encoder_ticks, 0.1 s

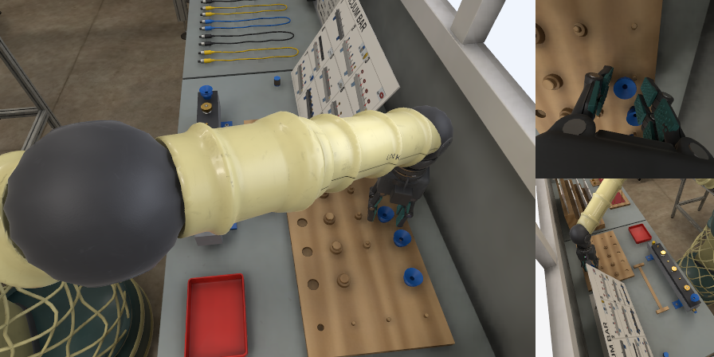R joints 122 35 23 69 -44 -63 -37, 895 -492 35, 0 0 -100, 68 -73 0, 47. Torso joints 531. Camera 485 -692 668, 31 52 -80, 84 -54 -3
3436,2448,2311,2830,1548,1334,1628,47,531

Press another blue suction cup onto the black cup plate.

3435,2449,2312,2828,1549,1333,1626,7,531
